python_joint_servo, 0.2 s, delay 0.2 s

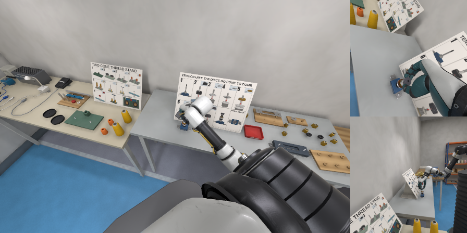R joints -2 28 117 18 -77 19, 432 -346 94, 0 -1 -100, 99 -11 0, 17, tips 15 31 124, 23 62 126, 6 64 125, -10 43 56, -22 42 51. Torso joints 440. Base. Head -32 50. Camera 57 -45 688, 54 -34 -77, -53 -85 0
arm.servo_j([-0.031, 0.489, 2.042, 0.312, -1.339, 0.325])
arm.gripper.move(0.017)
arm.move_thumb(0.015, 0.031, 0.124)
arm.move_index(0.023, 0.062, 0.126)
arm.move_middle(0.006, 0.064, 0.125)
arm.move_ring(-0.010, 0.043, 0.056)
arm.move_little(-0.022, 0.042, 0.051)
torso.move(0.440)
base.move(0.000, 0.000, 0.000)
head.move(-0.560, 0.873)

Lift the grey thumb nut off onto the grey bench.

arm.servo_j([-0.055, 0.647, 2.028, 0.604, -1.236, 0.113])
arm.gripper.move(0.002)
arm.move_thumb(0.016, 0.048, 0.118)
arm.move_index(0.021, 0.050, 0.122)
arm.move_middle(0.006, 0.055, 0.122)
arm.move_ring(-0.011, 0.043, 0.056)
arm.move_little(-0.021, 0.041, 0.051)
